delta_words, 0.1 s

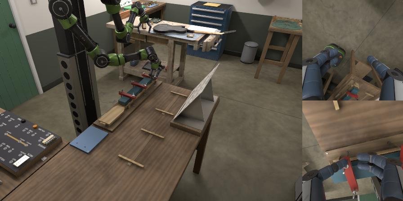R 49 820 1491, 0 100 -1, -60 -1 -80, 20, tips 0 -19 130, 12 17 130, -12 18 130. L -54 641 2074, 0 100 0, 100 0 2, 71, tips 0 45 145, 12 -43 146, -12 -44 146. Base. Camera 1787, 1 57 82, 100 -2 0

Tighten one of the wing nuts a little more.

R left 9 down 1 near 4 cw 4 close 15t500516490i500500500m500500500 L left 2 up 1 near 1 tipaway 0t500501499i500500500m500500500 B500500500
